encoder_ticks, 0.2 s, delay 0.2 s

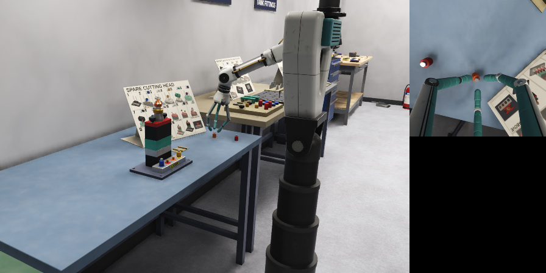R joints 77 68 -104 81 85 -52 16, 589 -569 47, 21 0 -98, 98 1 21, 32, tips 0 -22 200, 19 11 200, -19 11 200. Torso joints 427. Base. Camera -234 1026 548, 46 -84 -29, -87 -49 3
2929,2819,868,2970,3012,1456,2230,32,0,-22,200,19,11,200,-19,11,200,427,0,0,2048

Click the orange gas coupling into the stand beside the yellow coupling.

2898,2799,867,2942,3013,1488,2226,32,0,-22,200,19,11,200,-20,11,200,427,0,0,2048
